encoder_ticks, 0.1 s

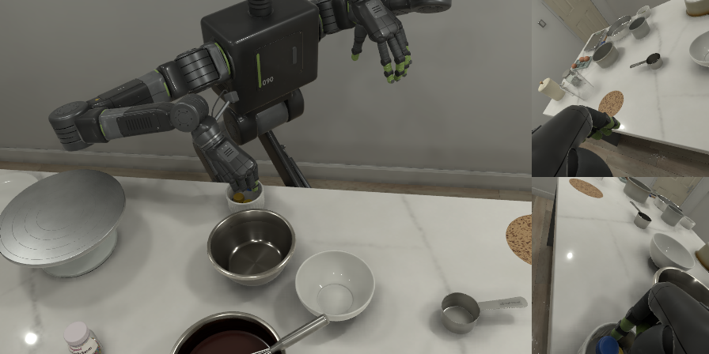R joints 131 92 -112 139 -99 64 -137, 365 -281 60, 1 16 -99, 98 19 4, 16, tips 19 17 124, 16 56 127, 5 40 64, -10 38 59, -22 38 54. L joints 118 17 -63 98 78 -114 75, 436 21 282, 0 0 -100, -100 0 0, 96, tips 15 12 123, 21 -106 124, 4 -106 125, -13 -107 122, -28 -104 102. Torso joints 230. Camera 1150 -657 884, -65 35 -68, 55 83 -11
3534,3096,778,3628,919,2772,485,16,19,17,124,16,56,127,5,40,64,-10,38,59,-22,38,54,3392,2239,1336,3158,2937,749,2900,96,15,12,123,21,-106,124,4,-106,125,-13,-107,122,-28,-104,102,230

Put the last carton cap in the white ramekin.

3524,3098,771,3630,905,2761,488,13,19,19,124,16,56,127,5,40,64,-10,38,59,-21,38,54,3392,2239,1336,3158,2937,749,2900,96,15,12,123,21,-106,124,4,-106,125,-13,-107,122,-28,-104,102,230
